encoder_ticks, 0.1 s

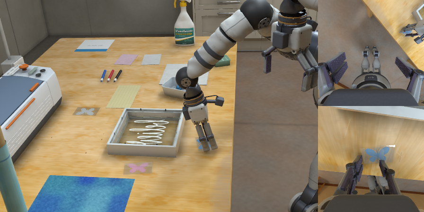R joints 151 -12 -26 100 43 -58 -5, 396 -246 24, -19 20 -96, -63 -78 -4, 46. L joints 155 10 89 82 131 102 -105, 344 -1 308, 0 0 -100, 0 -100 0, 120. Torso joints 380. Camera 1111 598 773, -47 -74 -48, -82 57 -8
3771,1917,1756,3186,2543,1388,1994,46,3808,2166,3060,2977,3540,3205,856,120,380

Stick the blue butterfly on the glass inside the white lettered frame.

3817,1862,1785,3263,2555,1496,2008,46,3810,2165,3061,2975,3540,3206,856,120,380
